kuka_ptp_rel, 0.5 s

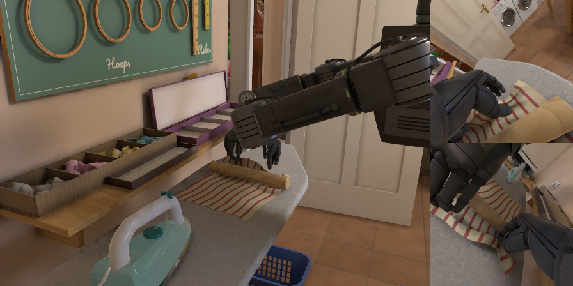R joints 72 35 -93 56 125 -61 -84, 578 -186 926, 0 1 -100, 0 100 1, 0, tips 11 43 100, 18 47 106, 0 46 105, -10 40 103, -24 41 92. L joints 66 2 -91 73 81 -46 -23, 448 -173 930, 0 0 -100, 0 100 0, 30, tips 12 -19 105, 17 -61 106, 3 -61 106, -11 -61 102, -23 -63 92. Torso joints 828. Base. Camera 37 911 1366, 48 -82 -30, -87 -50 0

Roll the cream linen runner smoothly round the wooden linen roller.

R: PTP_REL {A1 0.07, A2 -0.17, A3 0.13, A4 0.13, A5 -0.24, A6 0.03, A7 0.41}
R: SET_middle({middle_x 0.2, middle_y -1.1, middle_z -1.2})
L: PTP_REL {A1 0.13, A2 -0.18, A3 0.23, A4 -0.21, A5 0.13, A6 -0.25, A7 -0.10}
L: GRIP(49.9)
L: SET_thumb({thumb_x -0.1, thumb_y 5.2, thumb_z 0.0})
L: SET_index({index_x -0.1, index_y -5.2, index_z -0.1})
L: SET_middle({middle_x 0.0, middle_y -5.3, middle_z -0.1})
L: SET_ring({ring_x 0.0, ring_y -5.2, ring_z 0.1})
L: SET_little({little_x -0.3, little_y -4.8, little_z 0.1})
